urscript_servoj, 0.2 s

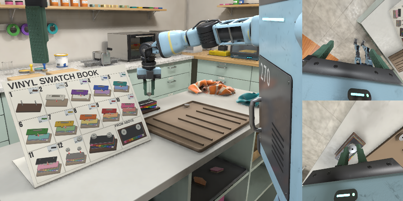R joints 91 58 -106 42 -76 74 -127, 473 -636 82, 0 0 -100, -94 -33 0, 24. L joints -26 143 37 92 132 -81 30, 451 301 385, 0 0 -100, 0 -100 0, 110. Torso joints 519. Base. Camera 230 571 434, 18 -94 -30, -98 -19 0
servoj([1.5853, 1.0195, -1.8432, 0.7411, -1.3317, 1.2900, -2.2099]) # right
rq_move(199) # right
servoj([-0.4539, 2.4991, 0.6491, 1.5985, 2.3099, -1.4167, 0.5299]) # left
rq_move(0) # left
set_torso([0.519])
set_base([0.000, 0.000, 0.0000])

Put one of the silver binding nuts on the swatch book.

servoj([1.5767, 1.0162, -1.8435, 0.7395, -1.3347, 1.2767, -2.2077]) # right
rq_move(255) # right
